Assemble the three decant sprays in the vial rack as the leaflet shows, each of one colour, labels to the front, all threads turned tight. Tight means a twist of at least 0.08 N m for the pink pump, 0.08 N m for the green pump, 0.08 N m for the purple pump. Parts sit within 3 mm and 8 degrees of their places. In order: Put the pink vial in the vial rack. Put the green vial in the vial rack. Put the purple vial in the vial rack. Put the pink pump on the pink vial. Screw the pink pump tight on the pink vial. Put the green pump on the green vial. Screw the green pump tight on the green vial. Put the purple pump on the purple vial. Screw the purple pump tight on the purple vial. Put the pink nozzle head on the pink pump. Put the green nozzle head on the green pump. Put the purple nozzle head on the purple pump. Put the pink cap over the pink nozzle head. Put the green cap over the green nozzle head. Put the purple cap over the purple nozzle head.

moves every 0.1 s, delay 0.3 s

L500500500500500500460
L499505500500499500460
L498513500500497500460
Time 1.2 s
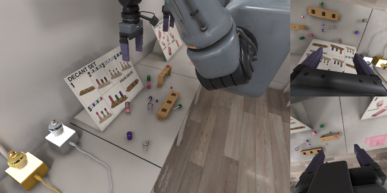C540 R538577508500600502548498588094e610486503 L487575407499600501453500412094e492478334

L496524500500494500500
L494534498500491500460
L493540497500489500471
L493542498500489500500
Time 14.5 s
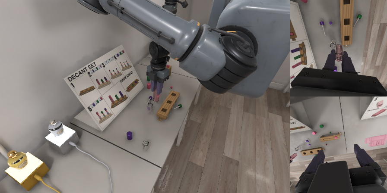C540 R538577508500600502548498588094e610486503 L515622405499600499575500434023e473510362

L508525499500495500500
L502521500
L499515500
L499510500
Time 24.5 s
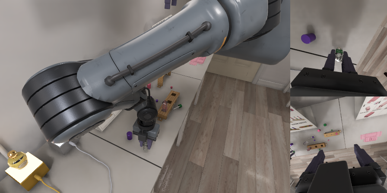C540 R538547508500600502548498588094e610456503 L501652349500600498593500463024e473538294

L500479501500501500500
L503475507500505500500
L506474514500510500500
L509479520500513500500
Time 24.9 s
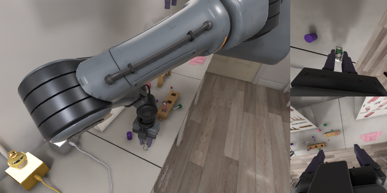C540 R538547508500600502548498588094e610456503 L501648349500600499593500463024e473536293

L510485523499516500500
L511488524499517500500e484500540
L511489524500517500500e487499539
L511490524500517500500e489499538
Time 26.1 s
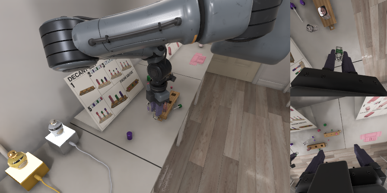C540 R538547508501600502548498588094e610456503 L513628377498600499550500413024e461532333

L513496525500517500500e507484541
L512497525500517500500
L513497525500517500500
L513498526500517500500
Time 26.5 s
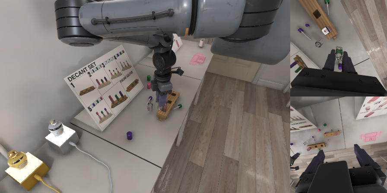C540 R538547508501600502548498588094e610456503 L518624388499600499526500403024e463525352

L513499527500517500500
L513500526501517500500
L513500525501516500500
L512500525500516500500
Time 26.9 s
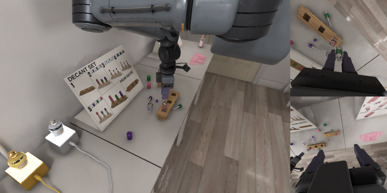C540 R538547508501600502548498588094e610456503 L524623400498600500500500400024e467523366

L512501525500517500500
L512508525500517500500
L512516522500515500500
L508525515500510500500
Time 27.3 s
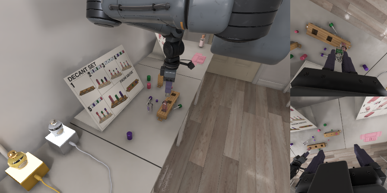C540 R538547508501600502548498588094e610456503 L529623411498600500474500403024e473523378

L502530507500505500500
L499529502
L500524501
L500517500501500500500
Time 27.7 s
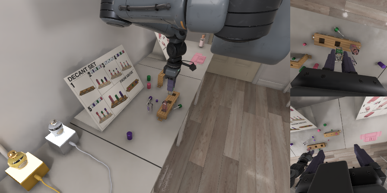C540 R538547508501600502548498588094e610456503 L534630421498600500454499411024e480526386

L500511499
L500505499
hold
hold
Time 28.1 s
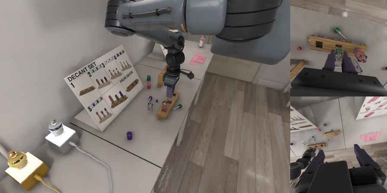C540 R538547508501600502548498588094e610456503 L534641422498600501453500412024e482533387

hold
L500502501
L501504501
L501505500
L500507500
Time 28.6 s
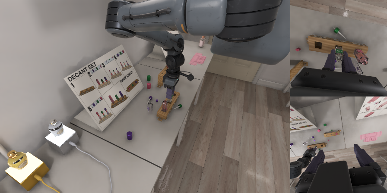C540 R538547508500600502548498588094e610456503 L534642421498600501453500412024e482534386

L499509500
L500509500
L501508501
L500507501
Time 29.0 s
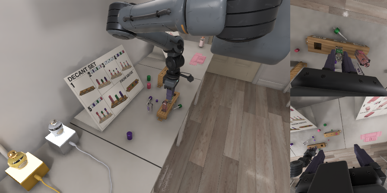C540 R538547508500600502548498588094e610456503 L534645422498600501453500412024e483536387

L500506500
L500504499
L500502500
hold
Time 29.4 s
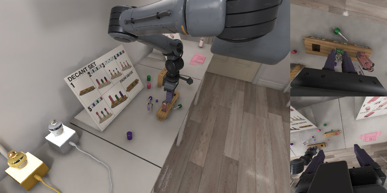C540 R538547508500600502548498588094e610456503 L534649422498600501453500412024e484538387

hold
L500501500500500500520
hold
hold
hold
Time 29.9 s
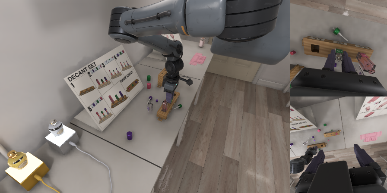C540 R538547508500600502548498588094e610456503 L534650422498600501453500412024e484538387

hold
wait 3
L500495500
L500490501
L499484501
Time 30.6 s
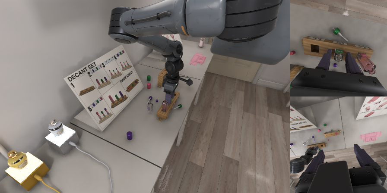C540 R538547508500600502548498588094e610456503 L534650422498600501453500412044e484539387

L499478500
L500473500
L499470498500499500500
L492472496500493500500
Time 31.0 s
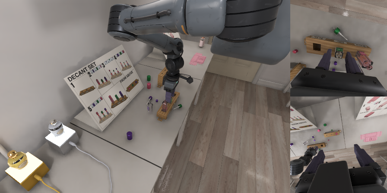C540 R538547508500600502548498588094e610456503 L534646422498600501453500412044e483536387

L485478493499487500500
L481487490499484500500
L480495489500483500500
L479499489500482500500
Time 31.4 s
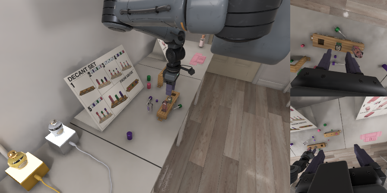C540 R538547508500600502548498588094e610456503 L533633421498600501457500410044e479528385

L478500490500482500500
L478500490500482500500
L478500489500483500500
L479500489500483500500
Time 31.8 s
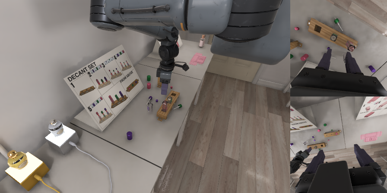C540 R538547508500600502548498588094e610456503 L524630416498600500482500402044e473526377

L479502489500482500500
L479507490500482500500
L481515491500484500500
L489524494500490500500
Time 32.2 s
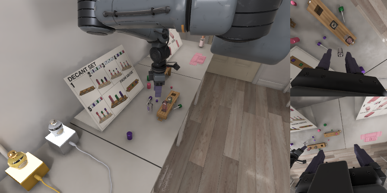C540 R538547508500600502548498588094e610456503 L514629411499600500509500400044e468526367

L496530497500496500500
L500530500
L500525500
L500518500
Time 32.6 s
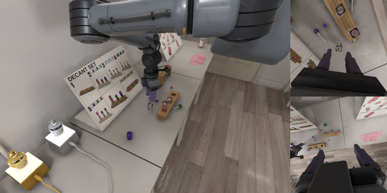C540 R538547508500600502548498588094e610456503 L507636407499600499531500405044e465530359

L500511500
L500505500
hold
hold
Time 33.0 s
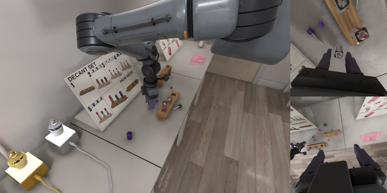C540 R538547508500600502548498588094e610456503 L506647407499600499532500405044e467537360

L500500500500500500496
hold
L500500500500500500496
L500500500500500500496
hold
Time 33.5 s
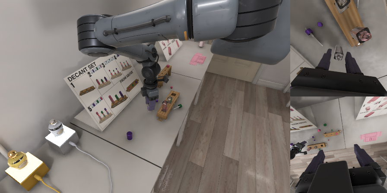C540 R538547508500600502548498588094e610456503 L506648407499600500532500405044e468538360

L500500500500500500496
hold
L500500500500500500496
hold
L500500500500500500496
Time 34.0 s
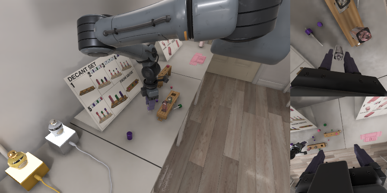C540 R538547508500600502548498588094e610456503 L506648407499600499532500405036e468538360

hold
L500500500500500500496
hold
L500500500500500500496
